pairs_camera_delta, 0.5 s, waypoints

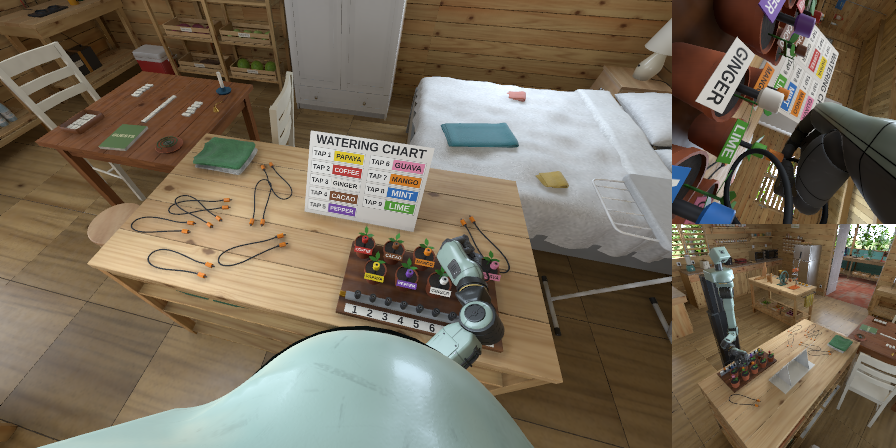R 377 68 769, 70 -32 63, -66 -62 42, 0, tips 20 46 128, 25 67 131, 8 54 76, -13 52 68. Base. Camera 1628, 0 -61 -79

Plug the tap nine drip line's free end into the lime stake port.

position x=+1 y=+0 z=+2 rotation rx=+0.1 ry=+0.0 rz=+0.0 grip=+1 thumb thumb_x=+3 thumb_y=+5 thumb_z=-2 index index_x=+1 index_y=-5 index_z=-3 middle middle_x=+0 middle_y=-1 middle_z=+0 ring ring_x=+0 ring_y=-1 ring_z=+0 | base forward=+0 left=+0 turn_left=+0.0
